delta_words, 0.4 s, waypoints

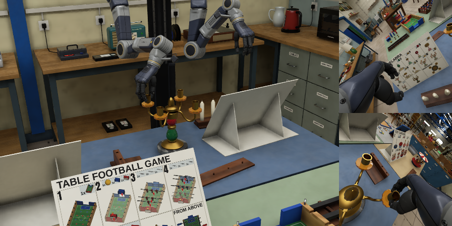R -112 574 1545, -1 100 0, -72 0 -69, 20, tips 15 29 125, 24 64 126, 6 63 125, -10 41 57, -22 41 52. L 331 443 1782, 0 100 0, -46 0 89, 44, tips 15 -17 124, 24 -76 125, 6 -76 125, -10 -40 66, -22 -39 60. Base. Camera 811, -1 39 92, 100 3 0

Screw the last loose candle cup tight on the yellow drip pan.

R right 2 away 2 cw 47 close 15t502518495i498491498m500492497r500502499l500501499 L right 1 tipaway 0t501501500i500500500m500500500r500500500l500500500 B500500500
